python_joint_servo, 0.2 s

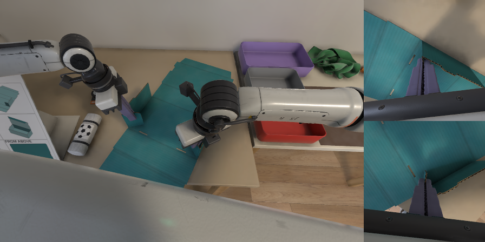R joints 75 17 -93 114 -115 83 61, 355 19 70, 14 12 -98, 62 -79 -1, 2. L joints 80 65 -96 116 82 -69 167, 411 249 71, 8 -17 -98, 90 43 0, 2. Torso joints 369. Base. Head 12 58. Camera 137 14 543, 52 11 -85, 21 -98 0
right.servo_j([1.317, 0.290, -1.629, 1.992, -2.002, 1.456, 1.060])
right.gripper.move(0.002)
left.servo_j([1.403, 1.132, -1.671, 2.030, 1.434, -1.199, 2.921])
left.gripper.move(0.002)
torso.move(0.369)
base.move(0.000, 0.000, 0.000)
head.move(0.208, 1.012)

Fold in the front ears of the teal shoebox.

right.servo_j([1.326, 0.291, -1.640, 1.992, -1.987, 1.436, 0.949])
right.gripper.move(0.004)
left.servo_j([1.401, 1.127, -1.669, 2.020, 1.453, -1.212, 2.798])
left.gripper.move(0.004)
